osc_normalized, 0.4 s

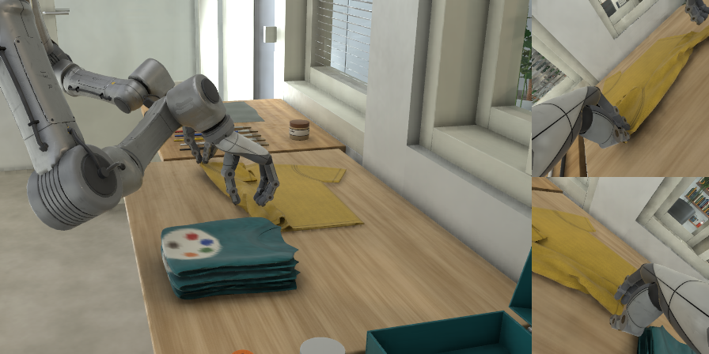R 513 -142 66, -3 0 -100, 100 -1 -3, 29, tips 15 28 134, 25 73 135, 6 73 135, -11 74 131. L 491 207 45, 9 -2 -100, -96 26 -9, 0, tips 17 -40 135, 25 -54 136, 8 -54 136, -11 -52 132. Base. Camera 210 -1319 532, 26 91 -33, 96 -27 1

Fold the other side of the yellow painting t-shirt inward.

[0.274, 0.003, -0.011, -0.002, 0.021, 0.002, 0.42, 0.000, 0.000, 0.000, 0.000, 0.000, 0.000, 0.000, 0.000, 0.000, 0.000, 0.000, 0.000, 0.000, 0.000, 0.000, 0.000, 0.000, 0.000, 1.00, 0.000, 0.000, 0.000, 0.000, 0.000, 0.000, 0.000, 0.000, 0.000, 0.000, 0.000, 0.000, 0.000, 0.000, 0.000]
